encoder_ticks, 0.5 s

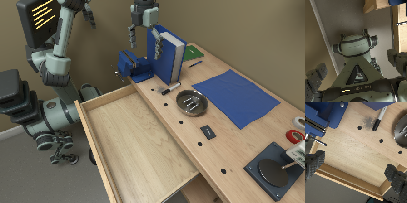R joints 149 -11 107 72 33 103 102, 434 -452 1115, -1 -4 -100, 30 -95 3, 116. L joints 129 10 -68 87 -48 115 -85, 330 -45 1101, 0 0 -100, 0 -100 0, 116. Torso joints 205. Camera 172 -909 1425, 37 54 -76, 85 -53 4
3739,1923,3269,2872,2420,3220,3211,116,3518,2162,1279,3043,1500,3358,1083,116,205

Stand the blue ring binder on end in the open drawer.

3739,1935,3350,2771,2409,3228,3083,116,3519,2162,1279,3041,1500,3359,1082,116,205
